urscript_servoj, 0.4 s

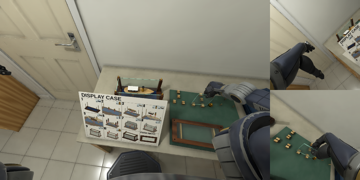R joints 97 87 -123 99 47 -27 49, 394 -481 944, 0 0 -100, 95 -31 0, 0, tips 15 38 124, 24 52 126, 6 53 125, -10 40 61, -21 39 56. L joints 93 68 -44 101 99 -95 -26, 381 406 1231, 18 -11 -98, -85 49 -21, 96, tips 15 12 123, 21 -106 124, 4 -106 125, -13 -107 122, -28 -104 102. Torso joints 692. Base. Head -9 56. Camera 102 -11 1540, 54 -8 -83, -15 -99 0
servoj([1.6955, 1.5171, -2.1486, 1.7340, 0.8284, -0.4710, 0.8616]) # right
rq_move(255) # right
set_thumb([0.015, 0.038, 0.124]) # right
set_index([0.024, 0.052, 0.126]) # right
set_middle([0.006, 0.053, 0.125]) # right
set_ring([-0.010, 0.040, 0.061]) # right
set_little([-0.021, 0.039, 0.056]) # right
servoj([1.6156, 1.1853, -0.7614, 1.7694, 1.7247, -1.6531, -0.4529]) # left
rq_move(0) # left
set_thumb([0.015, 0.012, 0.123]) # left
set_index([0.021, -0.106, 0.124]) # left
set_middle([0.004, -0.106, 0.125]) # left
set_ring([-0.013, -0.107, 0.122]) # left
set_little([-0.028, -0.104, 0.102]) # left
set_torso([0.692])
set_base([0.000, 0.000, 0.0000])
set_head([-0.1485, 0.9859])

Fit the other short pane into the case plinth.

servoj([1.6957, 1.5534, -2.1416, 1.7504, 0.8701, -0.4691, 0.8505]) # right
rq_move(254) # right
set_thumb([0.016, 0.045, 0.122]) # right
set_index([0.023, 0.047, 0.124]) # right
set_middle([0.006, 0.051, 0.124]) # right
set_ring([-0.010, 0.041, 0.060]) # right
set_little([-0.021, 0.040, 0.054]) # right
servoj([1.6148, 1.1864, -0.7608, 1.7686, 1.7252, -1.6534, -0.4524]) # left
set_base([0.000, 0.000, 0.0005])
